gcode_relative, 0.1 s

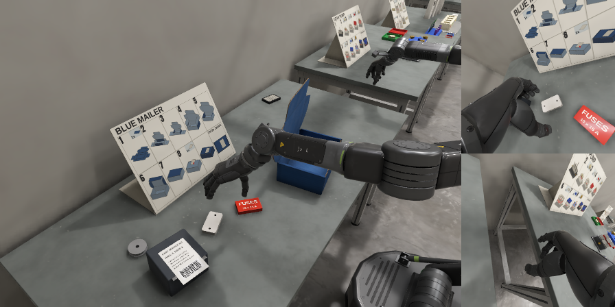R 548 -625 874, -4 1 -100, 72 -70 -3, 43, tips 25 26 127, 23 106 124, 5 62 116, -11 46 105, -21 36 85. L 608 519 915, 1 0 -100, -86 -51 -1, 77, tips 15 -1 124, 21 -93 126, 4 -93 125, -13 -94 121, -27 -95 107. Base. Camera 198 1049 1550, 48 -64 -60, -79 -61 1

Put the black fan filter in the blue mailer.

T1 G91 G1 X0.0 Y0.0 Z0.0 A0.0 B0.0 C0.0 S95.9
T1 M100 (thumb) -0.9 -3.0 -0.9
T1 M100 (little) 0.3 6.1 -3.1
T2 G91 G1 X0.0 Y0.0 Z0.0 A0.0 B0.0 C0.0 S77.2
